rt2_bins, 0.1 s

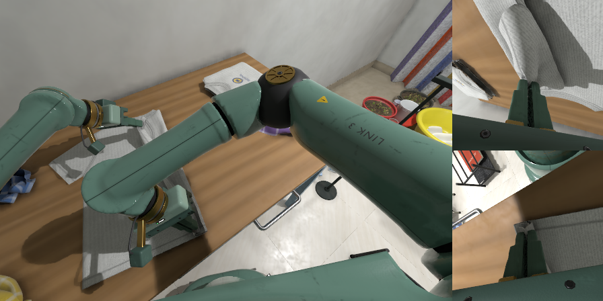R 287 51 829, -14 -41 -90, -21 90 -37, 3. L 610 192 862, 43 -49 -76, 35 87 -36, 3. Base. Head -10 55. Camera 172 -12 1279, 57 -10 -82, -17 -98 0

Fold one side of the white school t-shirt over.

0 127 129 126 128 128 128 255 128 130 122 128 128 128 255 128 128 128 128 128
